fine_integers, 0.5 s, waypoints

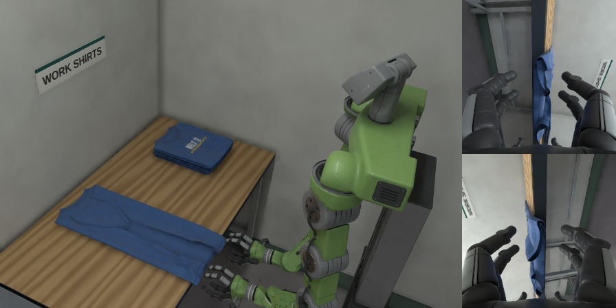R 424 -85 799, 99 -1 -17, -17 0 -99, 72, tips 18 -44 147, 18 44 147, -18 44 147, -18 -44 146. L 425 104 799, 99 -1 -16, 16 0 99, 72, tips 19 44 147, 18 -44 147, -18 -44 147, -18 44 147. Base. Camera 45 1124 2195, 27 -76 -59, -92 -39 9
42376,-8544,79872,-13255,13406,-11327,7197,1832,-4424,14674,1842,4373,14655,-1842,4389,14680,-1842,-4400,14640,42540,10388,79862,13337,13196,11199,7201,1857,4421,14697,1842,-4380,14690,-1842,-4398,14661,-1842,4357,14706,0,0,0

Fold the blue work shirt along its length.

46604,-8351,79854,-12476,12601,-11828,7242,1833,-4406,14670,1842,4372,14653,-1842,4385,14675,-1842,-4359,14635,46779,10593,79885,12512,12441,11787,7211,1857,4355,14696,1842,-4364,14687,-1842,-4336,14658,-1842,4315,14703,7,4,0
